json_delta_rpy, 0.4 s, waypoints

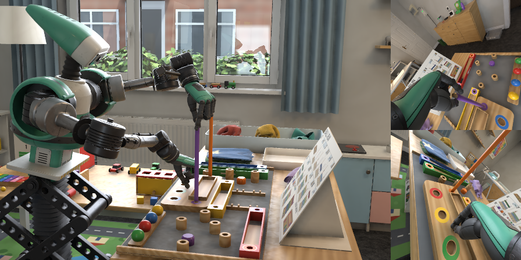R 465 44 43, 11 10 -99, 70 70 14, 0, tips 8 46 123, 18 48 125, 7 43 74, -10 41 66, -22 39 60. L 524 -97 288, -1 0 -100, -77 64 1, 0, tips 3 -37 125, 28 -55 126, 6 -45 69, -10 -42 62, -22 -40 56. Base. Camera 731 -1541 549, -14 97 -19, 99 15 1

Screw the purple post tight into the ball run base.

{"right": {"position": {"x": 0.4, "y": -1.0, "z": -4.5}, "rotation": {"roll": -0.1, "pitch": 0.2, "yaw": -0.1}, "thumb": {"thumb_x": 7.1, "thumb_y": -3.8, "thumb_z": 2.0}, "index": {"index_x": -0.6, "index_y": 2.9, "index_z": 0.7}, "middle": {"middle_x": 0.0, "middle_y": 0.0, "middle_z": -0.5}, "ring": {"ring_x": 0.0, "ring_y": 0.0, "ring_z": 0.1}, "little": {"little_x": 0.1, "little_y": 0.0, "little_z": 0.1}}, "left": {"position": {"x": 0.6, "y": -0.1, "z": -0.4}, "grip": 0.08, "thumb": {"thumb_x": 13.9, "thumb_y": 6.7, "thumb_z": 0.1}, "index": {"index_x": -13.2, "index_y": -5.8, "index_z": 0.1}, "middle": {"middle_x": -0.1, "middle_y": 0.0, "middle_z": -0.8}, "little": {"little_x": 0.2, "little_y": 0.0, "little_z": 0.1}}, "base": {"forward": -0.2, "left": 0.0, "turn_left": 0.0}}
